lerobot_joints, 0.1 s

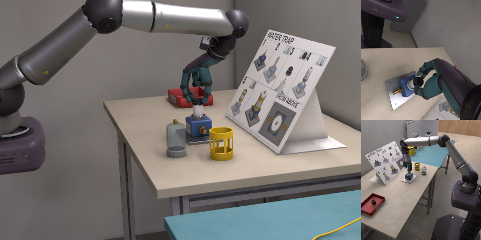R joints 25 55 42 54 -3 101 -121, 581 1 112, 0 0 -100, -64 77 0, 30, tips 15 24 124, 24 70 125, 6 68 125, -10 40 66, -22 39 59. Torso joints 597. Base. Camera 137 -1566 494, 23 94 -26, 97 -25 -3
{"j1.pos": 25.5, "j2.pos": 55.1, "j3.pos": 42.3, "j4.pos": 53.5, "j5.pos": -2.6, "j6.pos": 101.3, "j7.pos": -121.5, "grip.pos": 31, "thumb_x.pos": 15.3, "thumb_y.pos": 23.6, "thumb_z.pos": 124.3, "index_x.pos": 24.2, "index_y.pos": 69.7, "index_z.pos": 125.1, "middle_x.pos": 6.4, "middle_y.pos": 68.0, "middle_z.pos": 125.3, "ring_x.pos": -10.2, "ring_y.pos": 40.1, "ring_z.pos": 65.9, "little_x.pos": -21.7, "little_y.pos": 38.9, "little_z.pos": 59.4, "t1.pos": 597.0, "forward.pos": 0.0, "left.pos": 0.0, "turn_left.pos": 0.0}

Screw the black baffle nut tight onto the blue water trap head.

{"j1.pos": 25.5, "j2.pos": 55.1, "j3.pos": 42.3, "j4.pos": 53.5, "j5.pos": -2.6, "j6.pos": 101.3, "j7.pos": -121.5, "grip.pos": 23, "thumb_x.pos": 15.3, "thumb_y.pos": 28.2, "thumb_z.pos": 124.3, "index_x.pos": 24.2, "index_y.pos": 65.0, "index_z.pos": 125.1, "middle_x.pos": 6.4, "middle_y.pos": 62.2, "middle_z.pos": 125.3, "ring_x.pos": -10.3, "ring_y.pos": 40.3, "ring_z.pos": 65.4, "little_x.pos": -21.2, "little_y.pos": 39.2, "little_z.pos": 59.5, "t1.pos": 597.0, "forward.pos": 0.0, "left.pos": 0.0, "turn_left.pos": 0.0}
